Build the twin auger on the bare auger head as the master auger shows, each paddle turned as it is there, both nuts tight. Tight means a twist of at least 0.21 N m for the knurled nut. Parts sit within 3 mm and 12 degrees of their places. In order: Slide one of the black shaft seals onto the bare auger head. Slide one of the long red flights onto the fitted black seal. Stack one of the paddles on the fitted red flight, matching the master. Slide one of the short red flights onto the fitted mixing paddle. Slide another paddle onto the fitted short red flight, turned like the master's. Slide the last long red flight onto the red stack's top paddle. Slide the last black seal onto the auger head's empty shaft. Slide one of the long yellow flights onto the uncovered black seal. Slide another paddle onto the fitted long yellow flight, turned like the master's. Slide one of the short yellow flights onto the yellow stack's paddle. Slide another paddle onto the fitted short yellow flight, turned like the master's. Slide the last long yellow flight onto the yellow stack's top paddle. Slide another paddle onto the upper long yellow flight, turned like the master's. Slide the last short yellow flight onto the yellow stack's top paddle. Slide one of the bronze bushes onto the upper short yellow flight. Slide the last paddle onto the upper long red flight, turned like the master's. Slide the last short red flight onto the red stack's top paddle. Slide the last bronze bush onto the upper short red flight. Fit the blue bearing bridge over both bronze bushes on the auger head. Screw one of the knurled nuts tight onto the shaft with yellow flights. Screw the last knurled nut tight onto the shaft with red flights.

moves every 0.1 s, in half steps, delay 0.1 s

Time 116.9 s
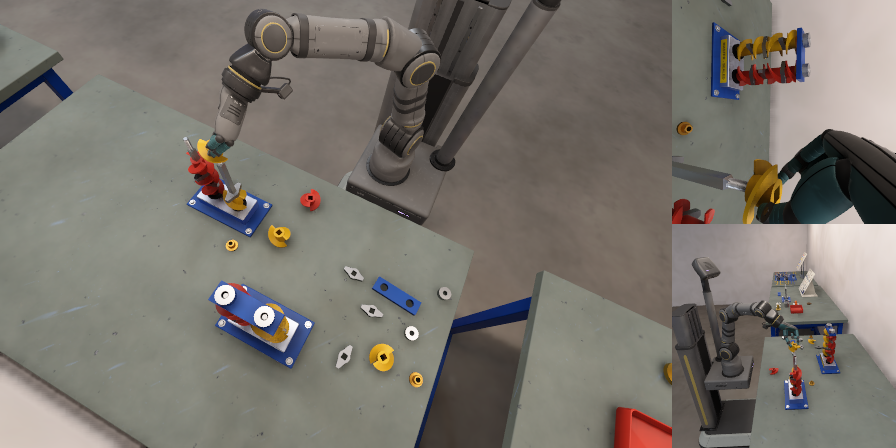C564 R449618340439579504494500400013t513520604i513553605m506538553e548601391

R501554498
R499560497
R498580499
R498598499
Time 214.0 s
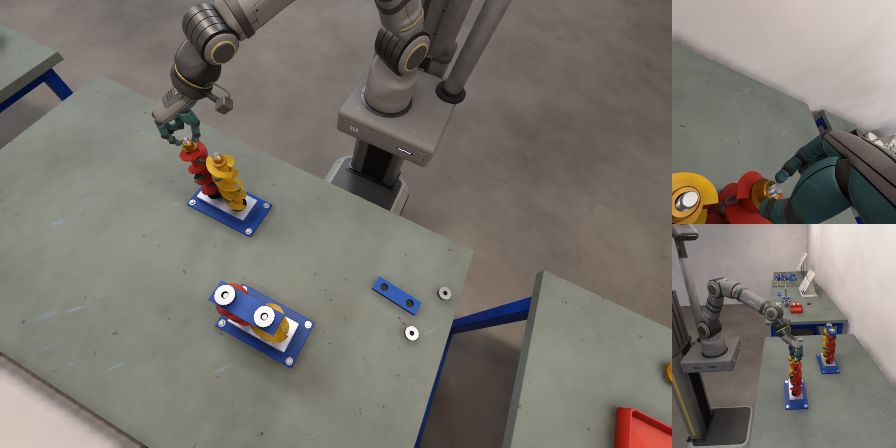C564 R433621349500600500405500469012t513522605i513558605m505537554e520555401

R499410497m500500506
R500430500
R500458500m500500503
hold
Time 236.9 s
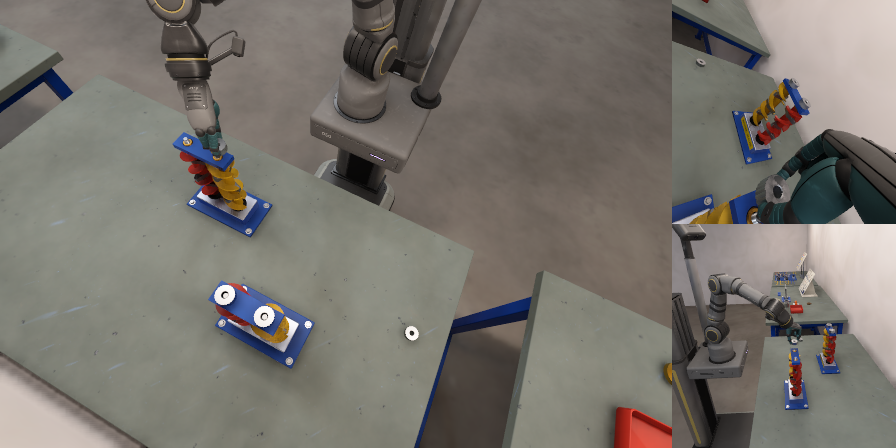C564 R451614339501600500513500401014t513520604i513556605m506537553e512550400

hold
hold
hold
hold
hold
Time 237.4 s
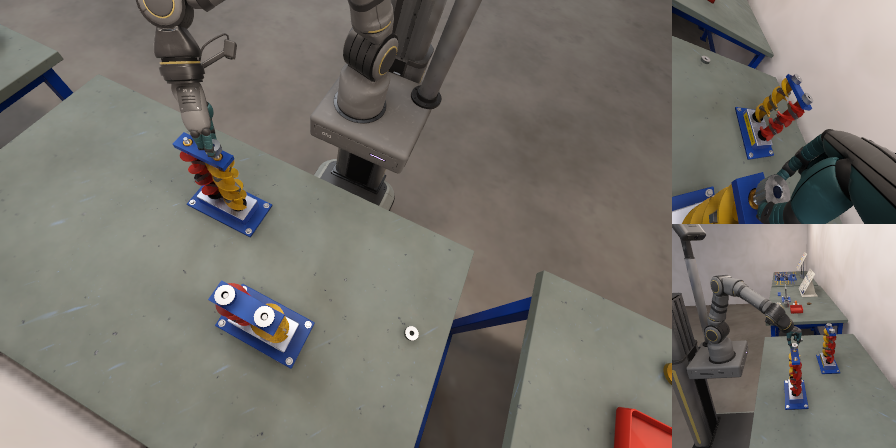C564 R449616340500600500515500401014t513520604i513556605m506537553e510551398

hold
R501500498
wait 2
R500502500
R500506500
R500510500
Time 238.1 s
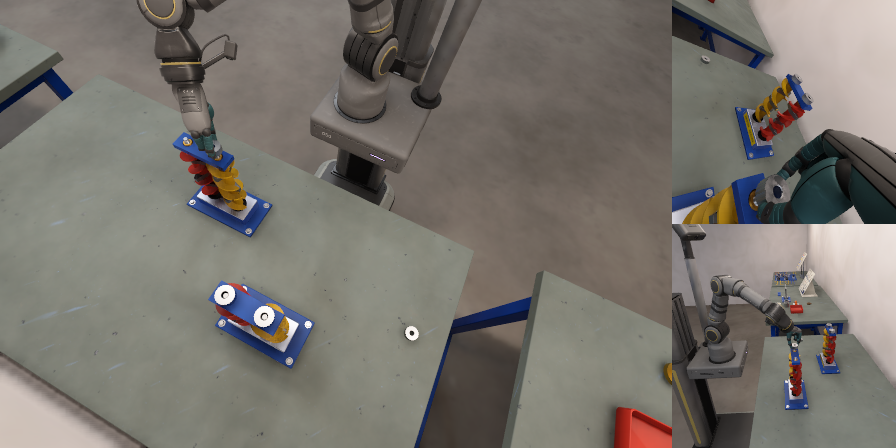C564 R449616340500600500514500401014t513520604i513556605m506537553e510551398

R500512500
R500514500
R500514500500504500500
R500510500500526500500
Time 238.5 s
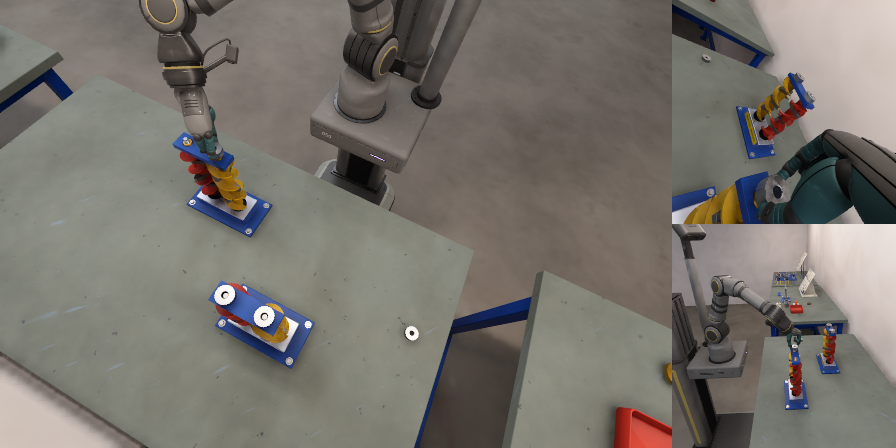C564 R449618340500600500515500401014t513520604i513556605m506537553e510551398

R498504499502550501500
R498500499502576501500t503513497
R498500499502592501500
R497502501500598500500
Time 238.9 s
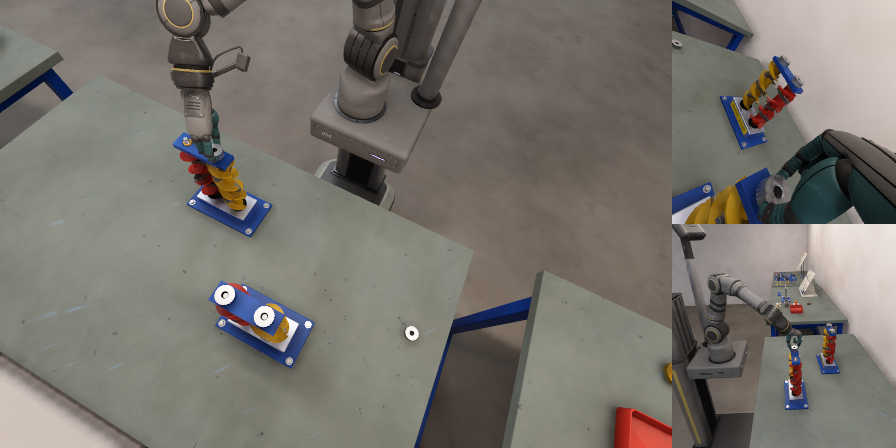C564 R449620340500600501482501402014t513520604i513556605m506537553e517549403

R499502502500596500500
R498500499497572501500
R498500499499540502500
hold
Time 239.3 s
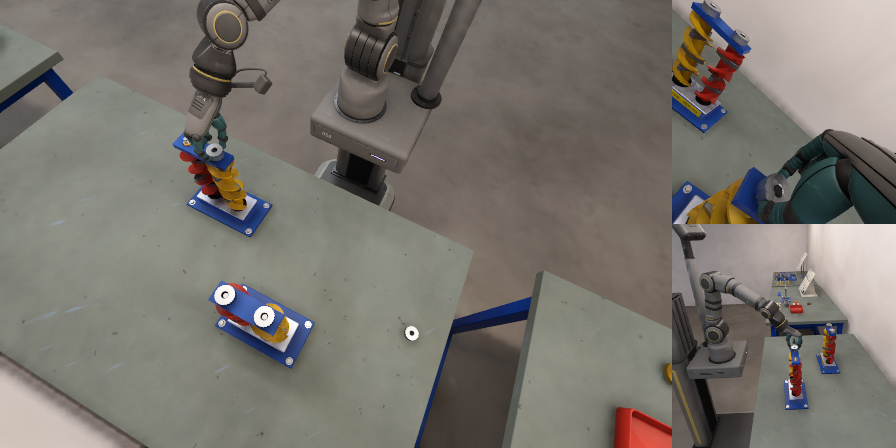C564 R449620340501600500438500422014t513521604i513557605m506537553e521548408

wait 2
Rt501510498i501488497
Rt501505499i501495499
Rt500499500i500501500
R500502500
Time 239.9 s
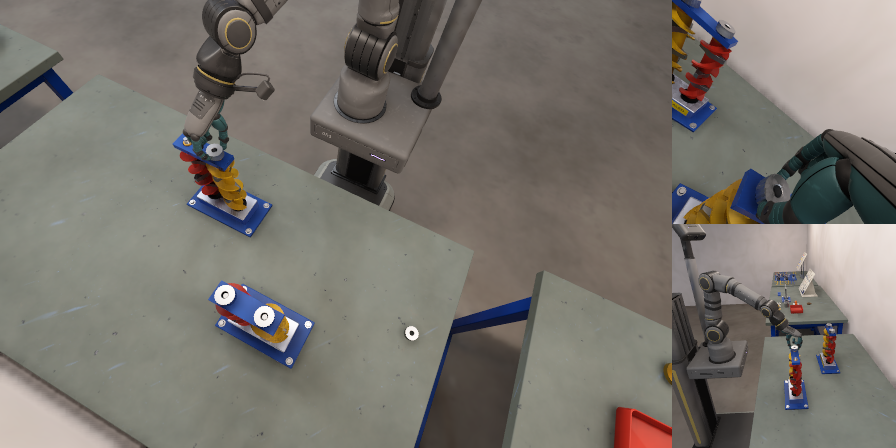C564 R449620340500600500433500425015t513520604i513558605m506537553e521548408

R502502505t500499500i500502500
R505502508t500498500i500502500
R507500511t500496500i500503500
R509500512t500491500i500509500m500499504
R509500512t499486500i500515499m500500505
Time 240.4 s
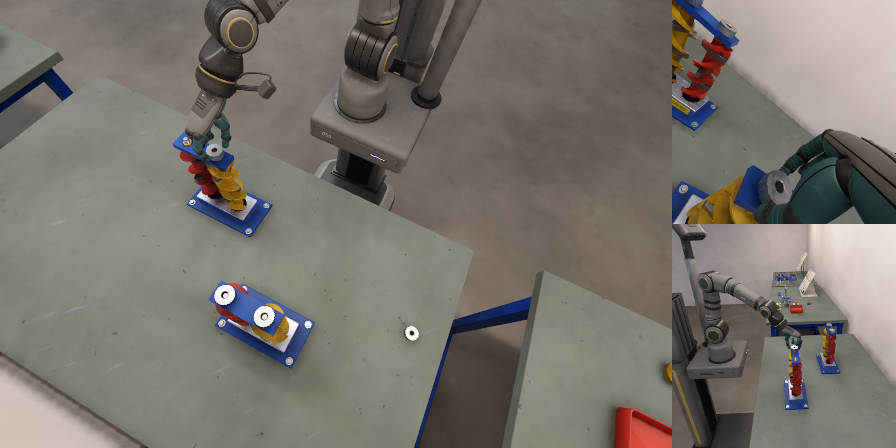C564 R449620341500600500433500425020t513517604i513563606m506537553e522547410

R508500513i500515499m500500505
R505500521t500492500i500509499m500500505
R504500531i500501500m500500504
R502500537i500497500m500500503
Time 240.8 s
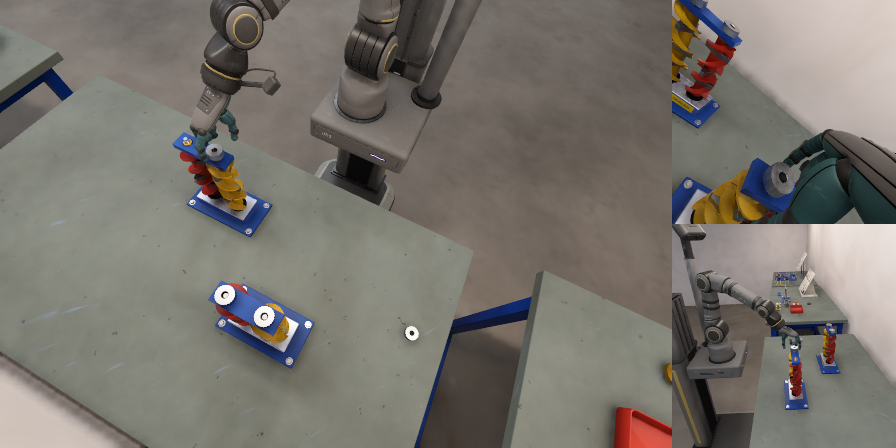C564 R451620345500600500433500425041t513504605i513579605m506537560e524547413

R504500537
R513500534i500493501
R524500528i501491502
R533500510i501490502
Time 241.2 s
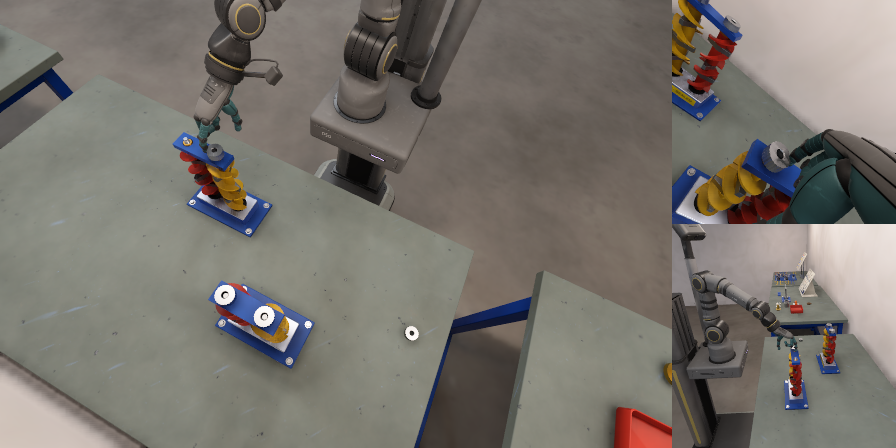C564 R452620350500600500433500425044t513503605i512582604m506537562e526547416

R535500491i502491501
R528500474
R519500466
R507502464i501502500
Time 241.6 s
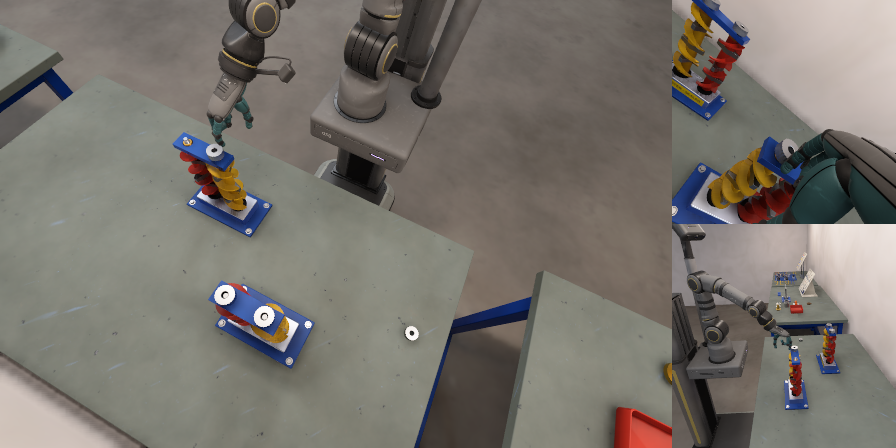C564 R458620350500600500433500426038t513503605i513569606m506537562e529547419

R498502465i501505500
R484500467i500507500
R474500472i500509500
R464500487i499510499
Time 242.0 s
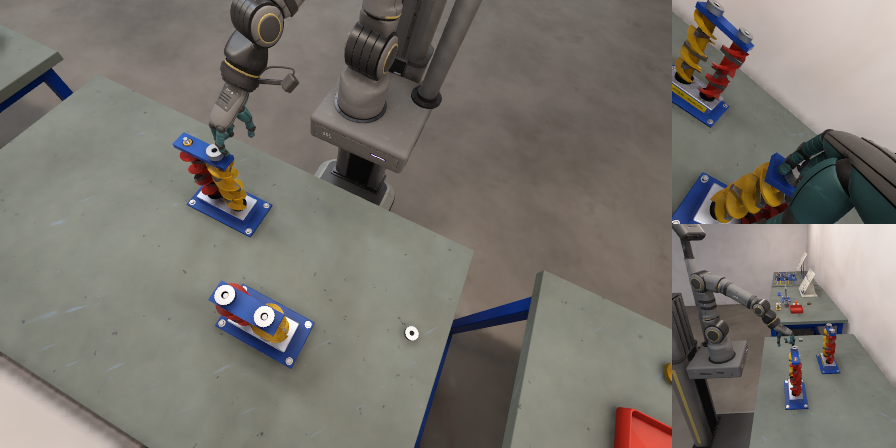C564 R458620344500600500434500425037t513503605i514568606m506537562e526547415

R462500505i498510499
R468500523i498509499
R478500530
R490500535i497500500
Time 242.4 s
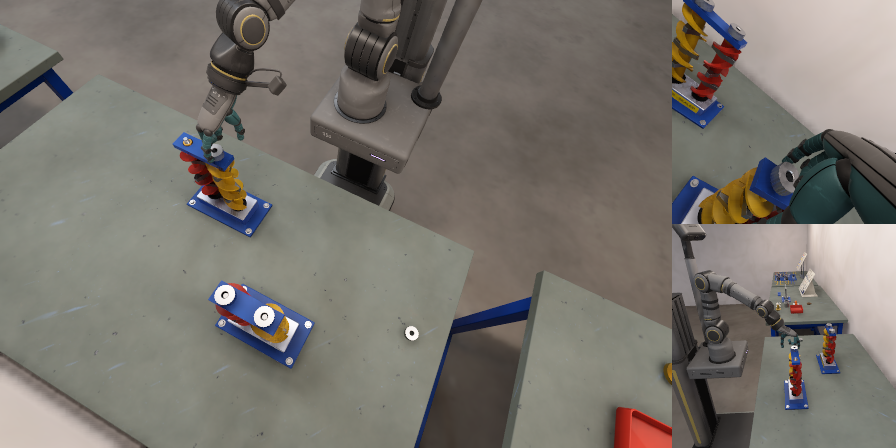C564 R453620344500600500434500425043t513503605i514580605m506537562e525547413

R498500535i497496500
R509500533i498493501
R522500527i499491501
R532500512i501490501
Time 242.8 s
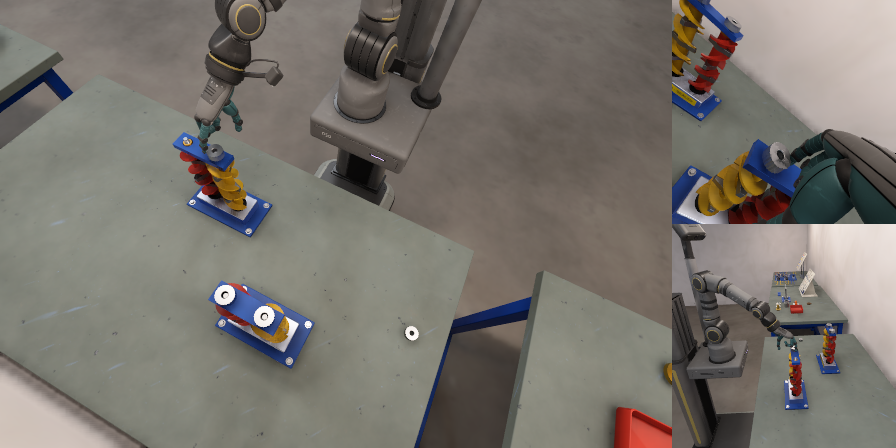C564 R452620350500600500433500425045t513503605i511584604m506537562e526547416

R534500493i502490501
R527500478i503492501
R519502466
R509502463
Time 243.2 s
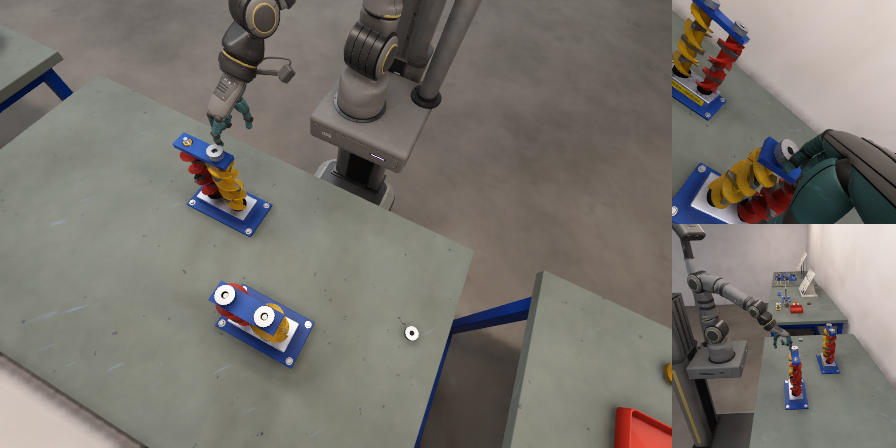C564 R457620351500600500433500426038t513503605i511571605m506537562e529548420

R499502461i502504500
R485502465i502507500
R472502473i501509500
R464500489i500511500
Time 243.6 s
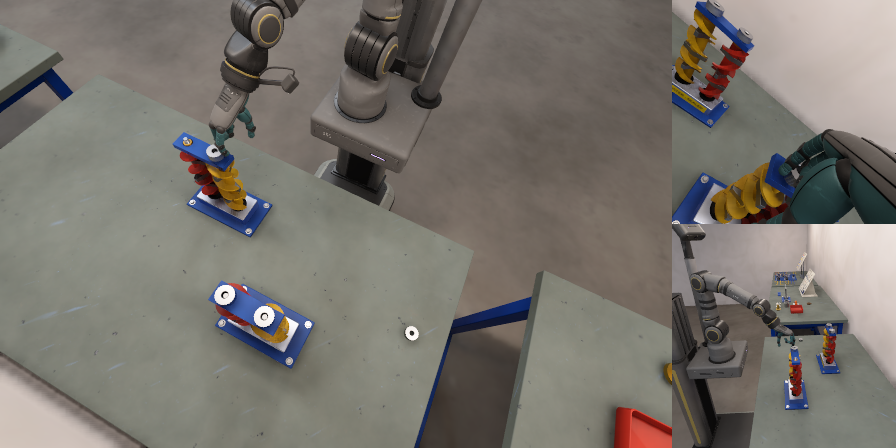C564 R458620344500600500434500425037t513503605i514568605m506537562e526547415

R463500508i499510500
R468500523i499508499
R478500530
R490500533i498499500
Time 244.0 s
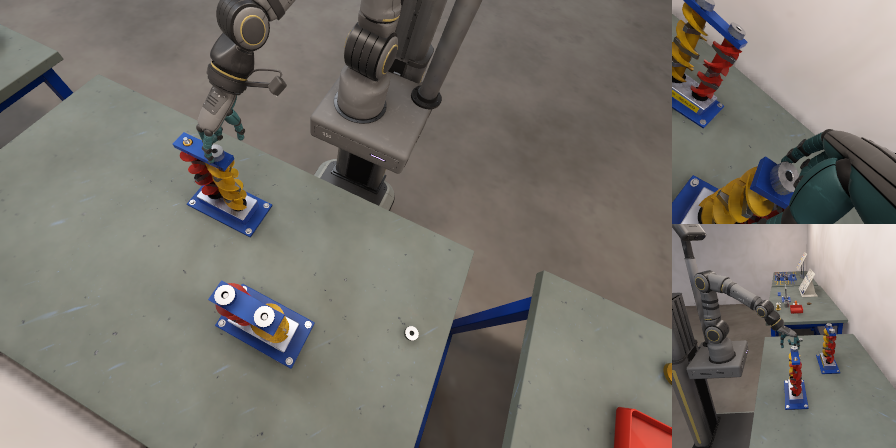C564 R453620344500600500434500425043t513503605i515580605m506537562e525547413

R498500535i498496500
R511500534i498493501
R524500528i498490501
R533498510i499489502
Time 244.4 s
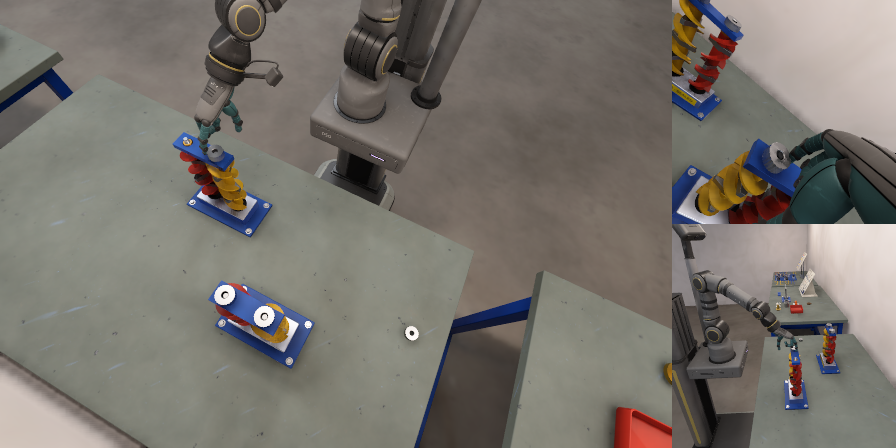C564 R452620350500600500433500425045t513503605i513585604m506537562e526547416

R535500491i501489502
R528500476i502492501
R520502469i503496500
R508502465i503500500
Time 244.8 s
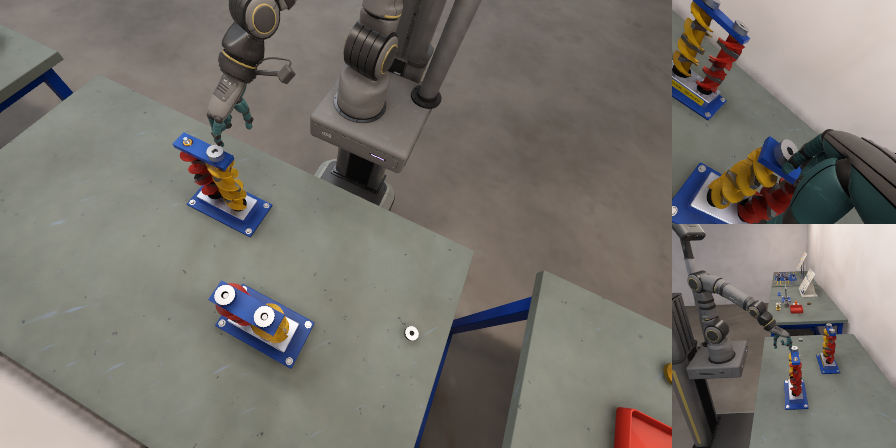C564 R457620351500600500433500426038t513503605i511571606m506537562e529547419

R498502463i502504500
R485500465i502507500
R472500471i501509500
R464500487i500510500
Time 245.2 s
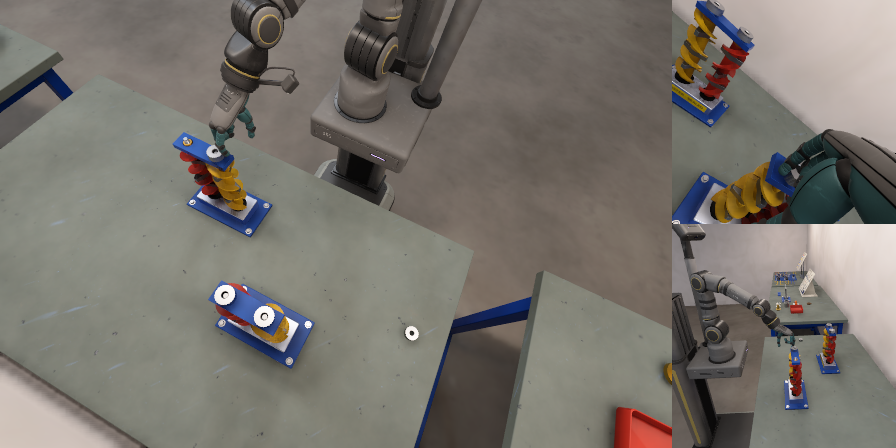C564 R458620344500600500434500425037t513503605i515568606m506537562e526547415

R463500504i499510500
R473500511i499508499
Ri497504499
R494500504i497500499
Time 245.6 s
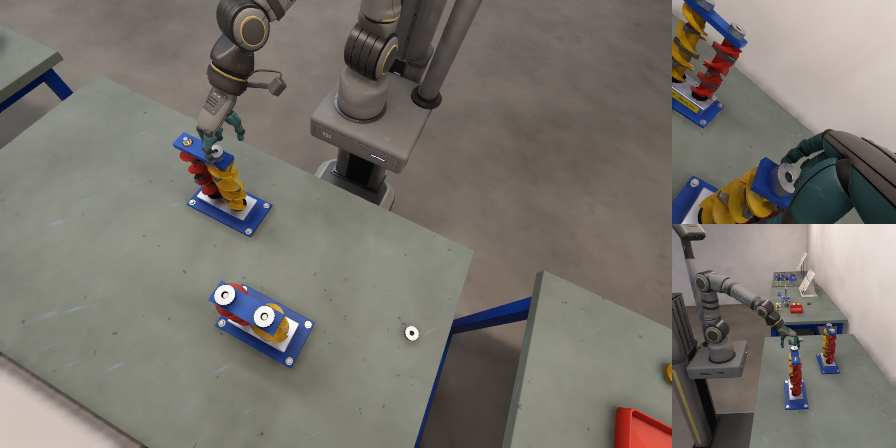C564 R453620344500600500434500425042t513503605i516579605m506537562e525547413

Ri497498500
Ri498497500
R499500502i499496500
R496500511i500496501
R493502521i500495501
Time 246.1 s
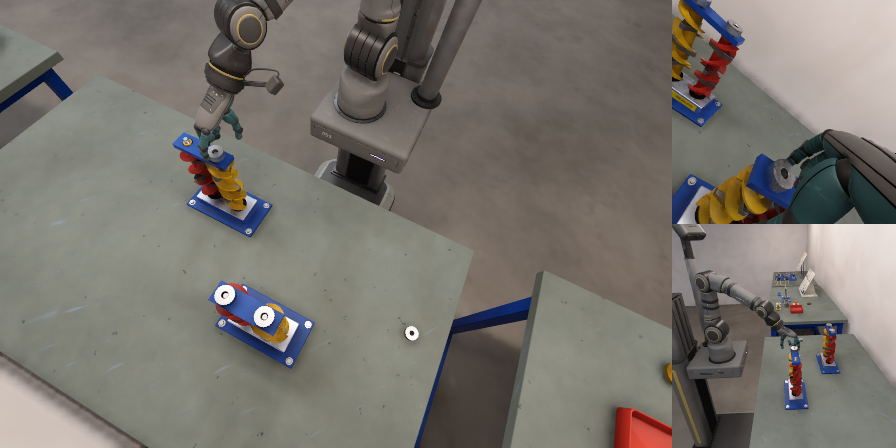C564 R452620345500600500434500425043t513503605i512580605m506537562e524547413

R494502530i500494501
R500502534i500492501
R514502533i500491501
R525500526i501490501
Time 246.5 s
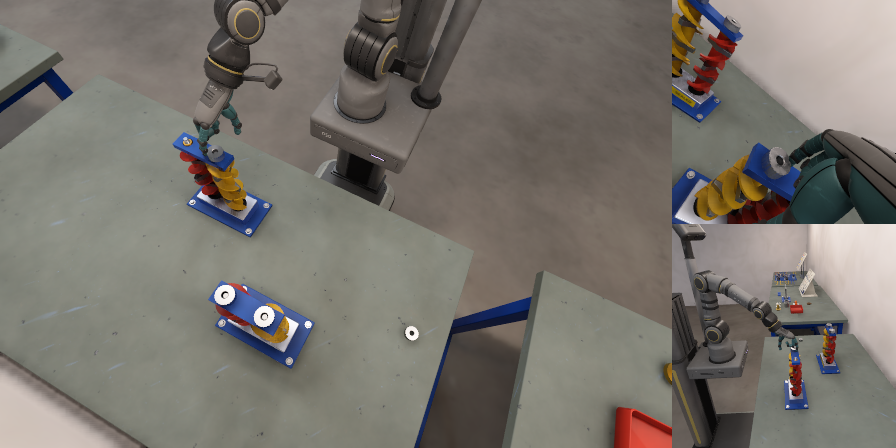C564 R451621349500600500434500425043t513503605i511581605m506537562e525547414

R533500510i502491501
R532500493i503493501
R525502477i502498500
R519502471i501502500
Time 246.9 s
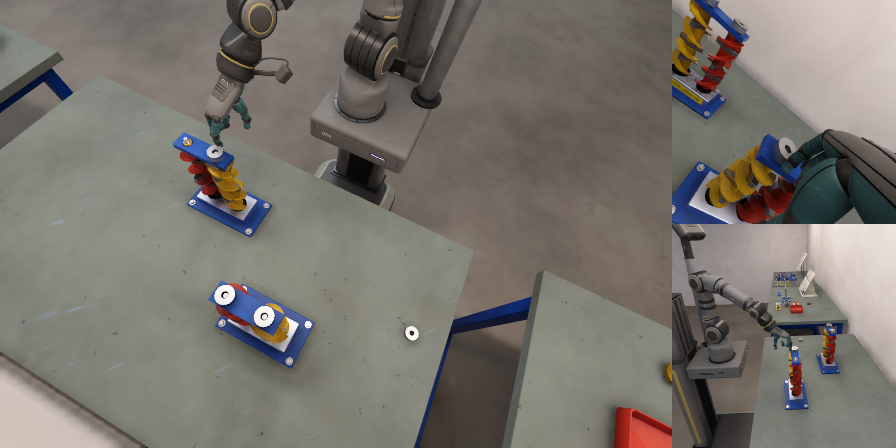C564 R456621351500600500433500425038t513503605i512570606m506537562e529547419

R520502469i500505500
R522500470i500507500
R501500462i500507499
R473500458
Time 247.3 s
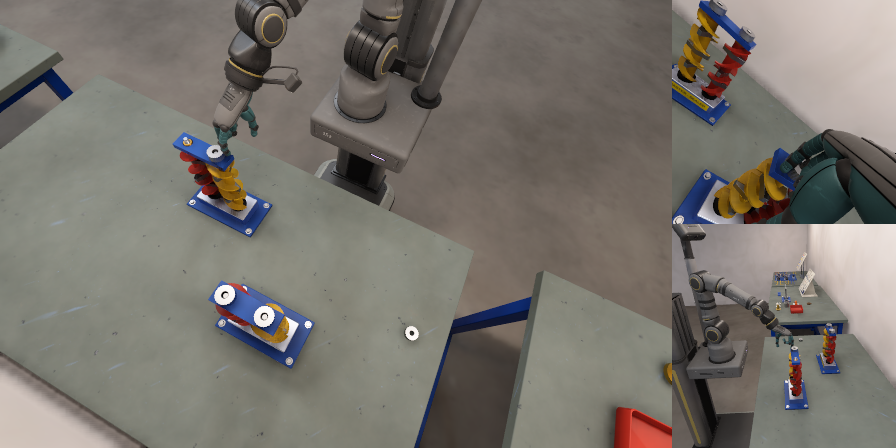C564 R460621347500600500433500425039t513503605i513573606m506537562e529547418

R440500466i500501500
R426500482
R442500496
R470500502
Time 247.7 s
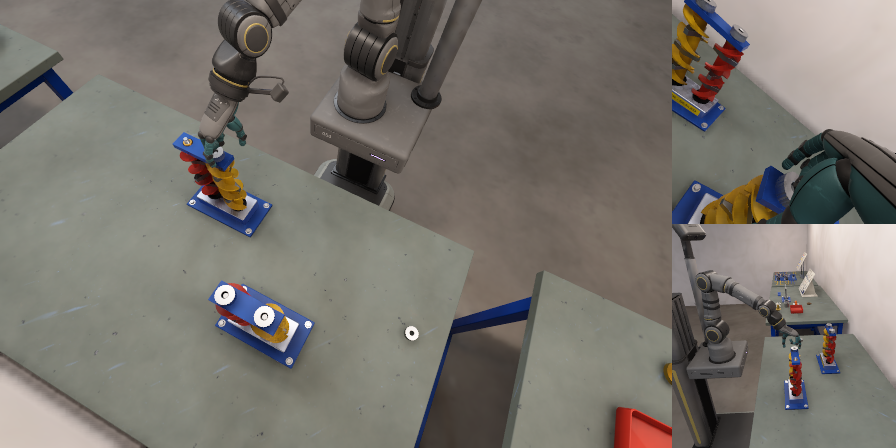C564 R453621341500600500433501425041t513503605i513576605m506537562e523547410

hold
hold
hold
R498500499501470498500t500502500i500498500
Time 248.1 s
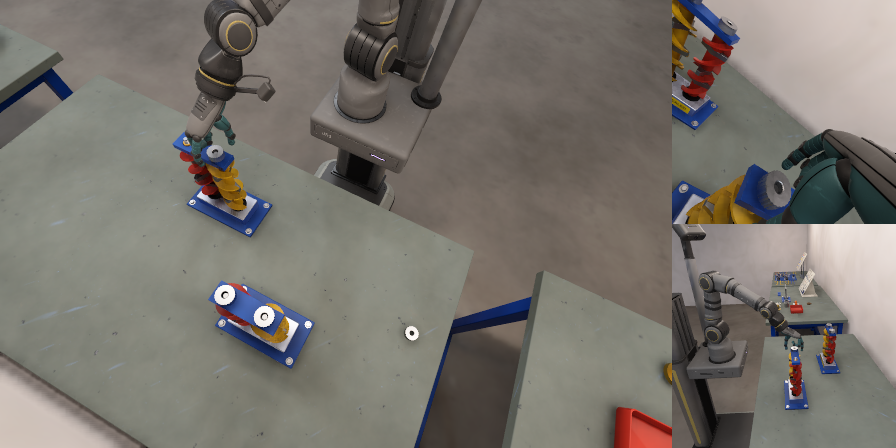C564 R449621341500600500433500425041t513503605i513576605m506537562e522548408

R499500497501438498500t500508500i500492500
R497500497500408500500t500501500i500499500
R497498497497390501500t500505500i500495500m500500499
R499498497497378501500t500501500i500498500m500500501
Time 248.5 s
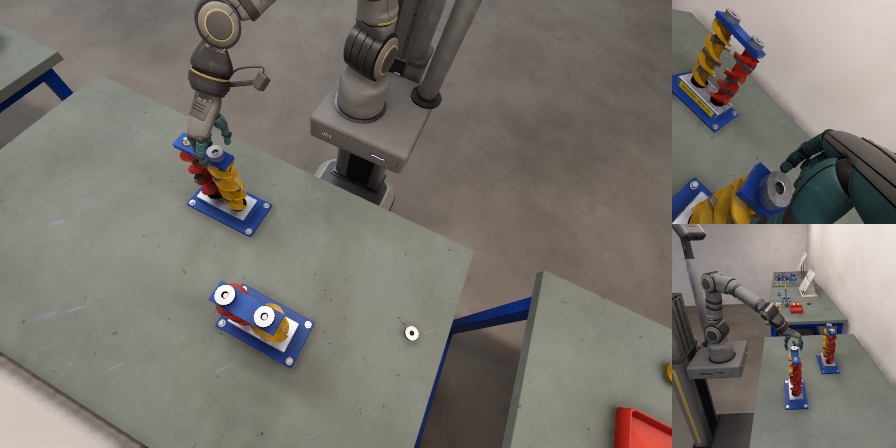C564 R449621341501600501458501409034t513507605i513571606m506537562e519548406

R499500497498370499500t500503500i500496500
R499500497500368500500t500503500i500496500
R498502499501368498500t500504500
R499502502501368498500t500501500i500499500
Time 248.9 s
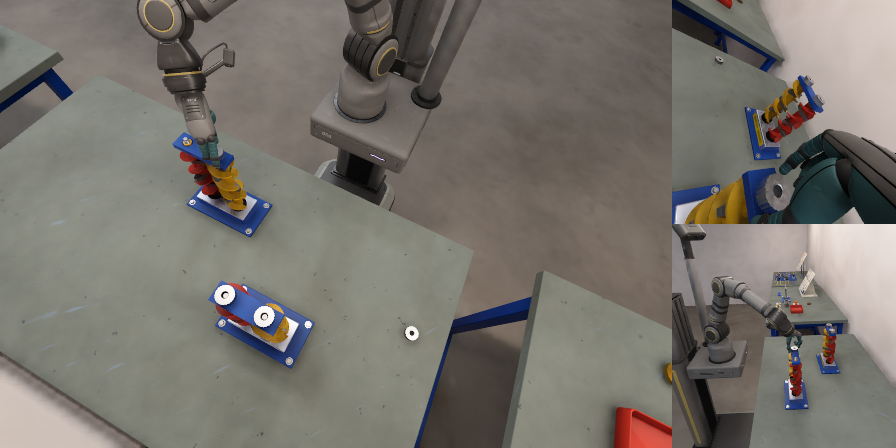C564 R449621340499600500532500405030t513509605i513568606m506537563e506553396

R499502502501368498500t500506499i500494499m500500499
R500500500501382498500t500502500i500499500
R500500500501422498500
hold
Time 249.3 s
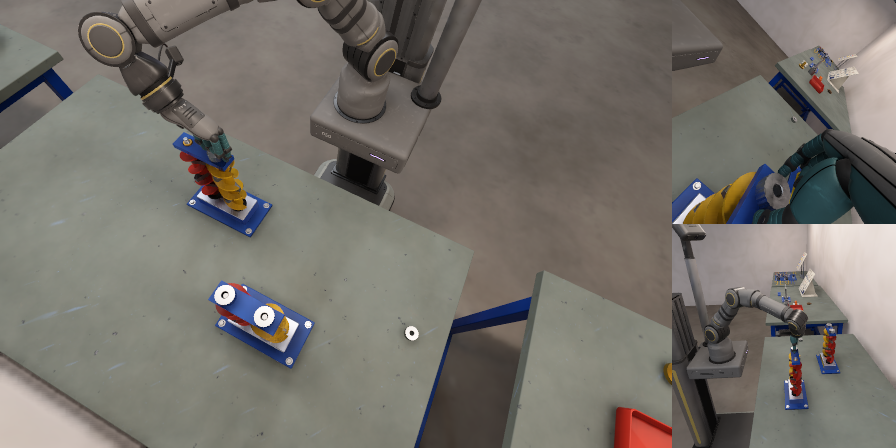C564 R449621340500600500590500457023t513514604i513563605m506537562e491564387

hold
Rm500500501
hold
Rt500504500i500496500
Rt500505500i500495500
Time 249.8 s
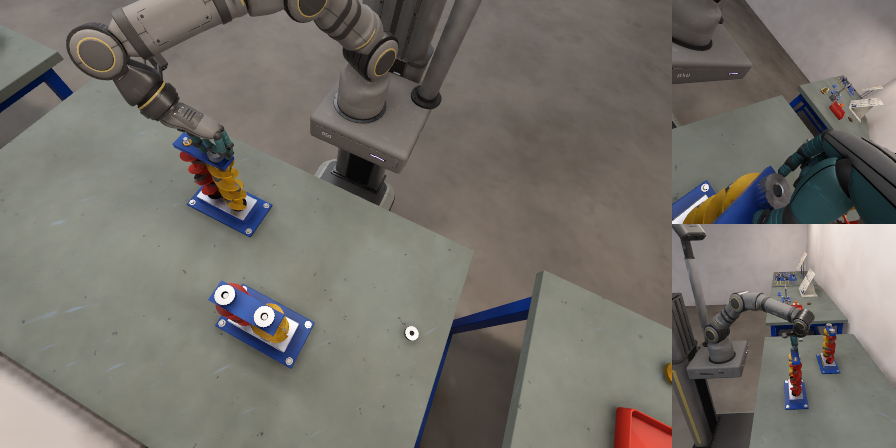C564 R449621341500600500596500471025t513513605i513565606m506537563e489567385

Rt500505500i500495500
Rt500505500i500494500
Rt500504500i500494500
Rt500505500i500494500
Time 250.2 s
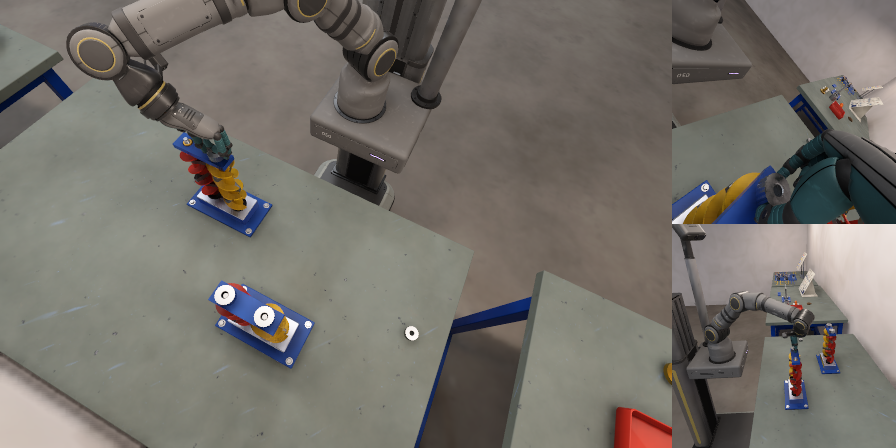C564 R449621340500600500596500471017t513518605i513559606m506537563e489567385

Rt500506499i501493498m500500499
Rt501515496i502485495m500500497
Rt502523492i504477491
Rt502524492i503477491m500500497
R500500500500514500500t502524491i502475490m500500497
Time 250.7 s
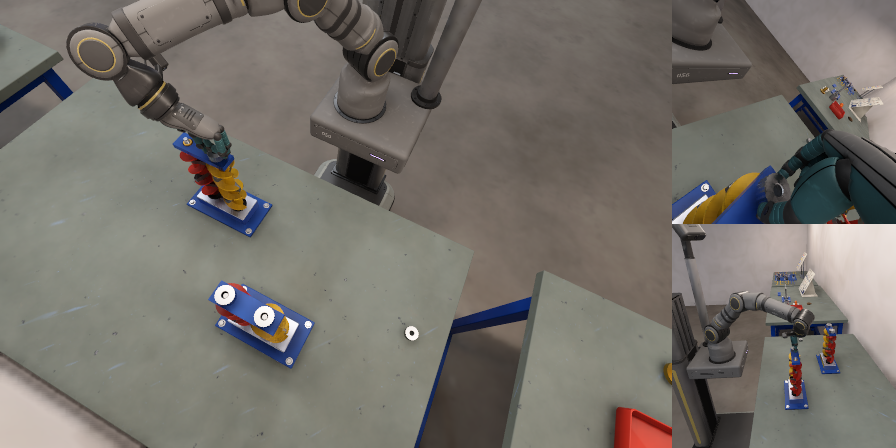C564 R449621340500600500596500471013t513521604i516556606m506537560e489567385

R502500501499556502500t503524492
R503500499500598500500m500500497
R502498501500628500500
R500498500500636500500t508524492m500500497
